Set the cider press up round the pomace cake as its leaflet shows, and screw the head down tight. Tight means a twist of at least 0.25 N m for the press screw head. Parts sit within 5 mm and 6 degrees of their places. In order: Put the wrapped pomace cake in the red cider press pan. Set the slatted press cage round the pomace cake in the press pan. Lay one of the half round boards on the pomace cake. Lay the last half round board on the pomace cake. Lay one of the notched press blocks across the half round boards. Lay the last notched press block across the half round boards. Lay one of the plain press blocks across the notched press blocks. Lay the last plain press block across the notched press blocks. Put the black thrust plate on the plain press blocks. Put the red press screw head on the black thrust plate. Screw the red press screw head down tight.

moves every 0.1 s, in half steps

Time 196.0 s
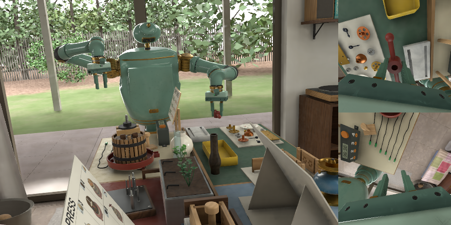C513 R406551652499600501421500438036e348505693 L555596650501600500407501536033e586551716

L498388499500504500500
L497390501
L493392506500504500500
L485396511500504500500
L471400521500504500500
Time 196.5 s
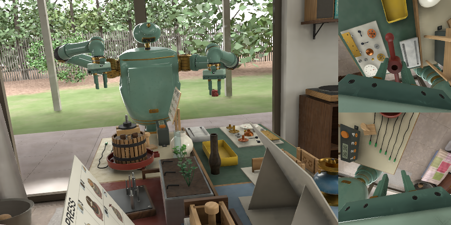C513 R406551653499600501421500438036e348505693 L552568652501600500408501539033e587534713

L457408528502504501500
L439426541502504501500
L425446550500504500500
L421462555500504500500
L425472555502504501500e488474491
